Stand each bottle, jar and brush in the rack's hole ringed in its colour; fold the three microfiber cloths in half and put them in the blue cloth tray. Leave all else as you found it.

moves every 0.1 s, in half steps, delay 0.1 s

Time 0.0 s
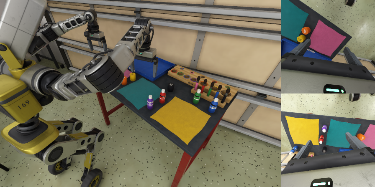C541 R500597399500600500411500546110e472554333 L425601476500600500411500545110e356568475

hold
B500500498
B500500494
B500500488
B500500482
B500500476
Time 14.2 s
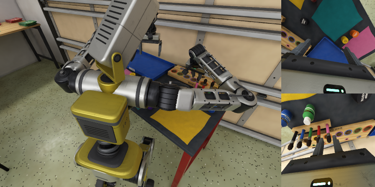C541 R582627429530591530429500570029e596600351 L511600459500600500404500527110e444568444

R515542517
R513540516
R511538514
R511534512
R512534510
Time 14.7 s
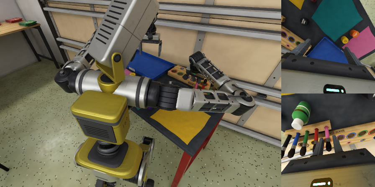C541 R586639433530591530429500570029e596604351 L511600459500600500404500527110e444568444

R511534509
R508534509
R508530509
R507524508
R505512504
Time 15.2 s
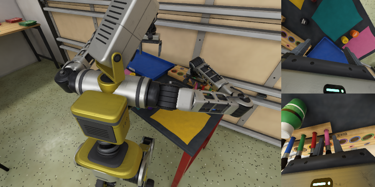C541 R588646435530591530429500570029e595606351 L511600459500600500404500527110e444568444

hold
hold
hold
R501498498499500502496
R504498498
R504498498500500500496
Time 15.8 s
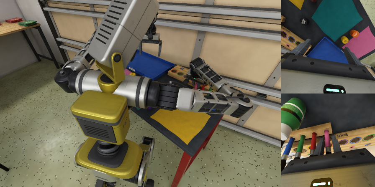C541 R589647435529591530429500570025e595606351 L511600459500600500404500527110e444568444

hold
R500500500500500500496
hold
R500500500500500500496
hold
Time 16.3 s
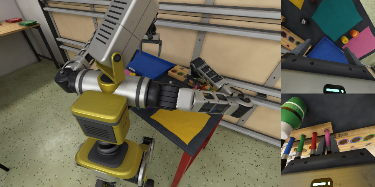C541 R589647435529591530429500570014e595606351 L511600459500600500404500527110e444568444

R500500500500500500496
hold
R500500500500500500496
R500498500
R500486500500500500505
R502472501
R500460500
R499456502
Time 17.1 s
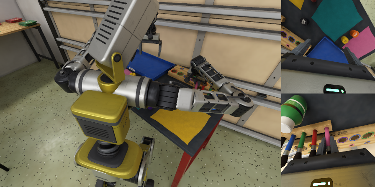C541 R589643435529591530429500570014e595605351 L511600459500600500404500527110e444568444

R500452510
R502456523500498500500
R508472548500494500500
R510488573500490500500
R513498588501486498500
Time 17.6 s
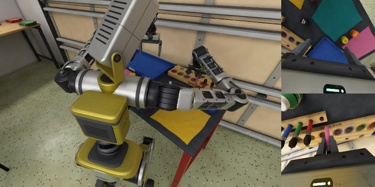C541 R590633443528591531427500568014e595605358 L511600459500600500404500527110e444568444

R513502593501486498500
R514502594501486498500
R515502592501486498500
R517502591503486500500
R515502587503486500500
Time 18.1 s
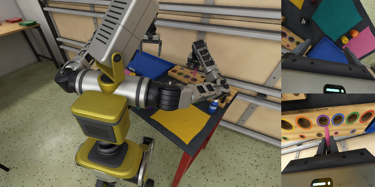C541 R594633467524591534419500558014e588608379 L511600459500600500404500527110e444568444

R514502581501488498500
R510502573501490498500
R507512549501492498500
R504520524
R504516508
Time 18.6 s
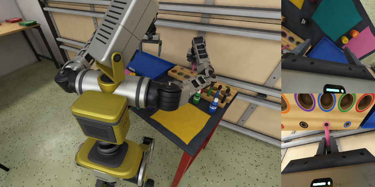C541 R596635485521591536413500550014e578604395 L511600459500600500404500527110e444568444

R502506501
hold
hold
R500508500
R498516499
R498522499
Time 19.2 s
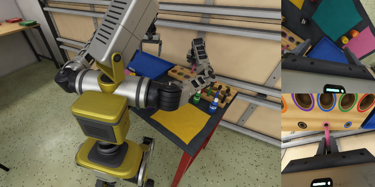C541 R597637485521591537413500550014e578605396 L511600459500600500404500527110e444568444

R501524498
R500526500
R500526500
R500526500
R500522500
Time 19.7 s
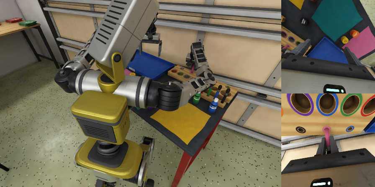C541 R596644485521591537413500550014e577609395 L511600459500600500404500527110e444568444

R500512500
hold
hold
R500504500500500500515
hold
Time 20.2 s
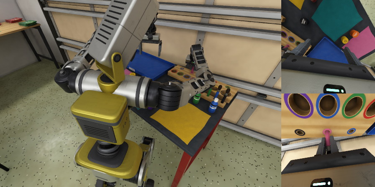C541 R597646485521590537413500550015e577610394 L511600459500600500404500527110e444568444

hold
hold
hold
hold
hold
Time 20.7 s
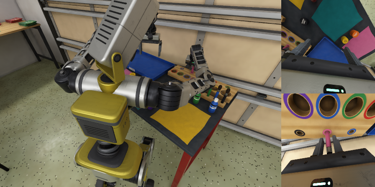C541 R597647485521590537413500550029e577610394 L511600459500600500404500527110e444568444

hold
R497488495
R493474489
R488458483e516484487
R486448476
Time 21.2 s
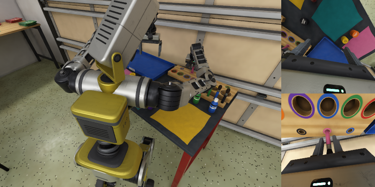C541 R595643483521590537413500550029e578609393 L511600459500600500404500527110e444568444

R487444469
R485444462499502502500
R485452442499506502500
R487464420500510500500
R490474407500512500500
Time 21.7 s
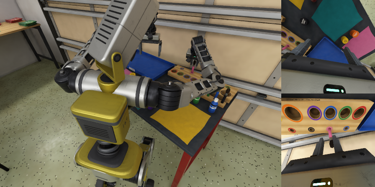C541 R592629472522590536415500553029e584606387 L511600459500600500404500527110e444567444

R493476401499512502500
R491478400499512502500
R489480399499512502500e529484420
R491480397497512500500e526476418
R493478394497514500500
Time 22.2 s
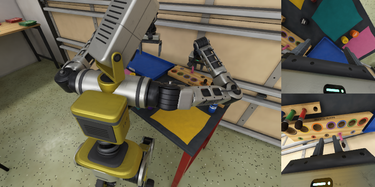C541 R589622445526590534421500562029e593605366 L511600459500600500404500527110e444567444

R495480395499514502500
R495486401499512502500
R505514427499510502500
R514546460499508502500
R519562490
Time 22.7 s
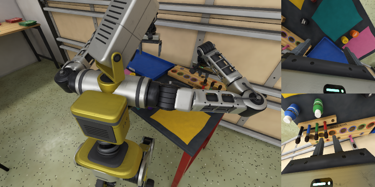C541 R589621421530590531428500570029e597595342 L511600459500600500404500527110e444567444

R522564508
R519560515
R516554515
R513544516
R513536513
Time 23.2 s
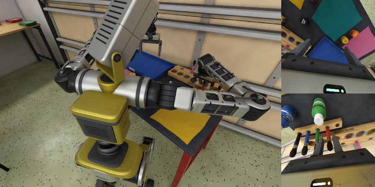C541 R594638424530591530429500571029e596595338 L511600459500600500404500527110e443567444

R511532512
R510532510
R507530511
R507526508
R505514504
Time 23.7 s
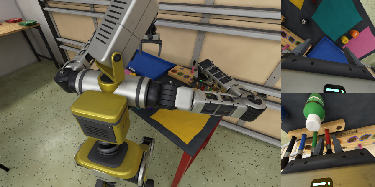C541 R596646427529591530429500570029e596598340 L511600459500600500404500527110e443567444

R502504501
R500500500
hold
R500500500500500500496
hold
R500500500500500500496
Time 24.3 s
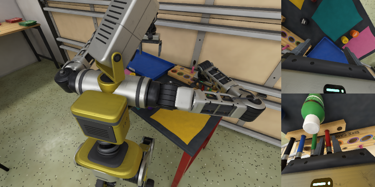C541 R597647427530591530429500570025e596599340 L511600459500600500404500527110e444567444

hold
R500500500500500500496
hold
R500500500500500500496
hold
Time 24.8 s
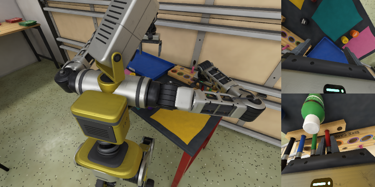C541 R597647427530591530429500570014e596599340 L511600459500600500404500527110e444567444

R500500500500500500496
hold
R500500500500500500496
R500500500500500500505
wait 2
R500484500
R500468500
R502458501
R503456503
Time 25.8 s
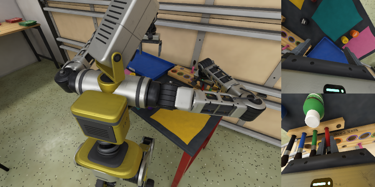C541 R597643427530591530429500570014e596598340 L511600459500600500404500527110e444567444

R508452509
R517456517
R538474533
R559492548
R570502557
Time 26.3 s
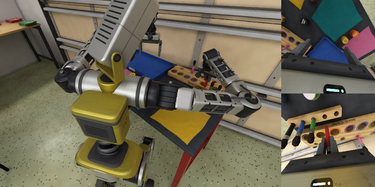C541 R603633432529591530429500570014e596600345 L511600459500600500404500527110e444567444

R572502561e493516559
R572502561
R571500558
R567504551
R557508544
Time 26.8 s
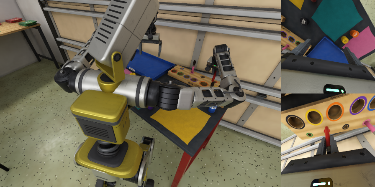C541 R624634449529591530429500570014e593605366 L511601459500600500404500527110e443567444

R536516529
R516522513
R506516502
hold
hold
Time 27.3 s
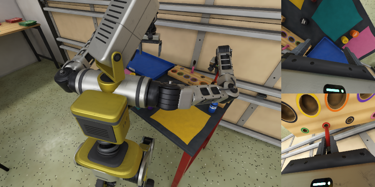C541 R628638453530591530429500570014e592606370 L511600459500600500404500527110e443567444

hold
R500510500
R500518500
R500524500
R500524500
R497524500
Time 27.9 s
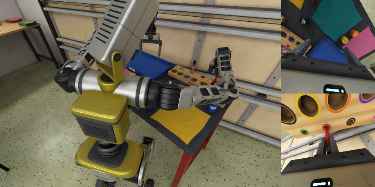C541 R628641453530591530429500570014e592607369 L511600459500600500404500527110e443567444

R497522500
R498520499
R500518500
R500510500
hold
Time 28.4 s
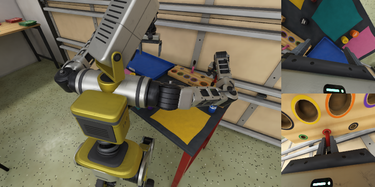C541 R628646453530591530429500570014e591609369 L511600459500600500404500527110e443567444

hold
R500506500500500500515
hold
hold
hold
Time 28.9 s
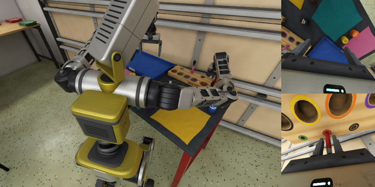C541 R628647453530590530429500570029e591609368 L511601459500600500404500527110e443567444

hold
hold
hold
hold
R495486496
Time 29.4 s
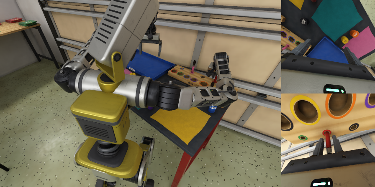C541 R628647453530590530429500570029e591609368 L511600459500600500404500527110e443567444

R492472491
R487458487
R481452485
R476446478
R473444470
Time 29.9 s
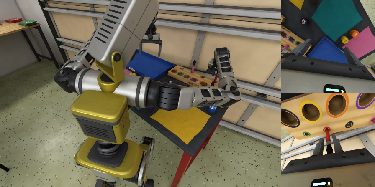C541 R625638450530590530429500570029e593607366 L511600459500600500404500527110e443567444

R465448454
R454456439
R445464427
R442472422499500502500
R441472421
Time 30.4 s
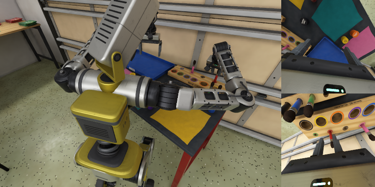C541 R612625433531590531429500571029e596600348 L511600459500600500404500527110e443567444

R442470422
R442474422
R448486424
R464516445e482444434
R484546472e486468460
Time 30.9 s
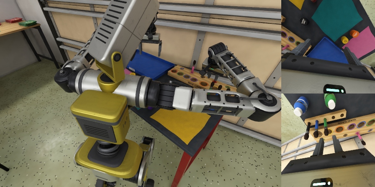C541 R599619415531590530429500571029e595586330 L511600459500600500404500527110e443567444

R505560497
R517558511
R517558517
R517552517
R516544515
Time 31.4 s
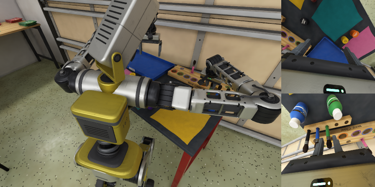C541 R601635415530591530429500571029e594584327 L511600459500600500404500527110e444567444

R513538513
R511534512
R510532510
R510528510
R508522509
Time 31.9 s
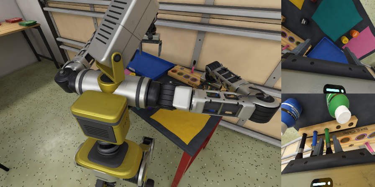C541 R604645419530591530429500571029e595588330 L511600459500600500404500527110e444567444

R505514507
hold
hold
hold
R498500499500500500496
hold
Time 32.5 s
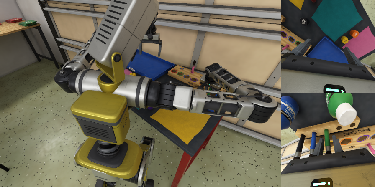C541 R605647420530591530429500571027e595589332 L511600459500600500404500527110e444567444

R501500498500500500496
hold
R500500500500502500496
hold
R499498502500500500496
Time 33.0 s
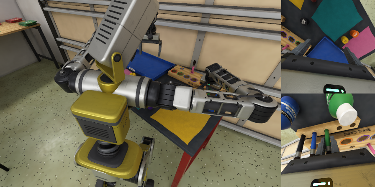C541 R605647419530591530430500571017e595589332 L511600459500600500404500527110e444567444

hold
R500500500500500500496
hold
R500500500500500500496
R500500500500500500505
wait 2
R500488500
R500474500
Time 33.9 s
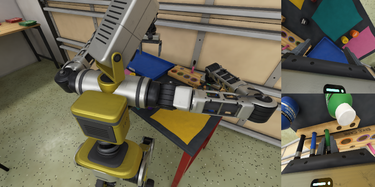C541 R605647420530591530430500571014e595589332 L511600459500600500404500527110e444567444

R501464498
R503460500
R504456501
R511456506
R530470517
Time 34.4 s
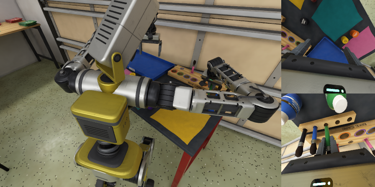C541 R605638419530591530430500571014e595588331 L511600459500600500404500527110e444567444

R554488526500504500500
R570498531
R576500533500504500500e504528542
R578500535500506500500
R578500535501506498500
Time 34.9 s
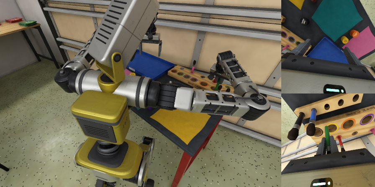C541 R620634426530591529431499573014e596595339 L511600459500600500404500527110e443567444

R578502535501506498500
R575504535
R567508531500504497500
R557510525500504497500
R534514515
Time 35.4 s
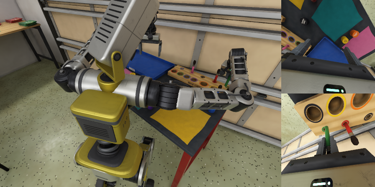C541 R639635435531591528435499576014e595602356 L511600459500600500404500527110e443567444

R515518507
R506514502
hold
hold
hold
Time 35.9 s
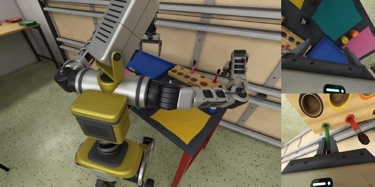C541 R644638437532591527435500576014e595603360 L511600459500600500404500527110e443567444

R501504498
R503508497
R503516497
R501524498
R501526498
R500526500
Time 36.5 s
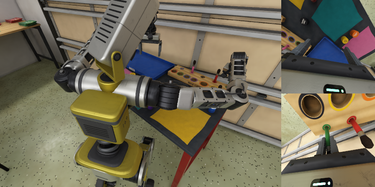C541 R645641437532591527435500576014e595604359 L511600459500600500404500527110e443567444

R500524500
R500520500
R500512500
hold
hold
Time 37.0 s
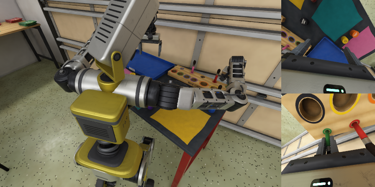C541 R645646437532590528435500576014e594606358 L511600459500600500404500527110e443567444

R500506500499500502515
hold
R500506500
hold
hold
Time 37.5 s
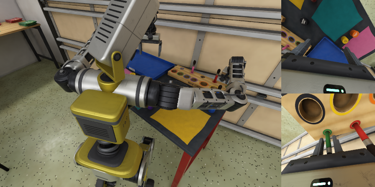C541 R645647437532591527435500576029e594606359 L511600459500600500404500527110e443567444

hold
hold
R495488496
R489474491
R486460486
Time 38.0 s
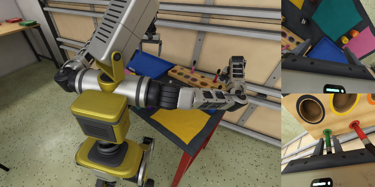C541 R644645436532591527436500576029e594606358 L511600459500600500404500527110e443567444

R483452483
R476446478
R469446472
R456452462500498500500
R444458452500496500500
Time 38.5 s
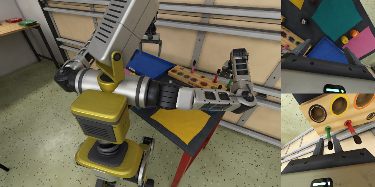C541 R637632430532591527435500576029e596601351 L511600459500600500404500527110e443567444

R434464444500496500500
R431468442500496500500
R428470439500494503500e486434419
R425470437500494503500e478436423
R425474437499494502500
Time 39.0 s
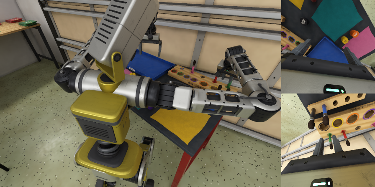C541 R619623415531590529432500573029e595587330 L511601459500600500404500527110e443567444

R430482441499494502500
R449514461
R476544485500498503500
R498562506
R511562514500498500500
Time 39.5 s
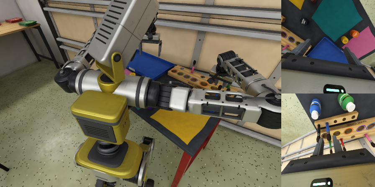C541 R607626405530591530430500571029e588575316 L511600459500600500404500527110e444567444

R516558518
R516552518
R514542514
R511536512
R511532512
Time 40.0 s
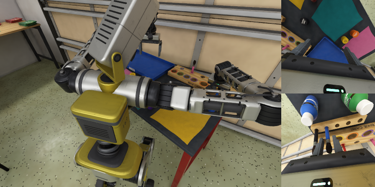C541 R610639409530591530429500571029e591579321 L511600459500600500404500527110e443567444

R510532510
R509528508
R508522506
R506514502
hold
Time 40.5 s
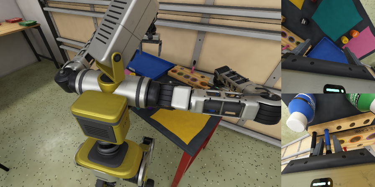C541 R613647411530591530429500571029e593582324 L511600459500600500404500527110e443567444

hold
hold
R500500500500500500496
hold
R500500500500500500496
hold
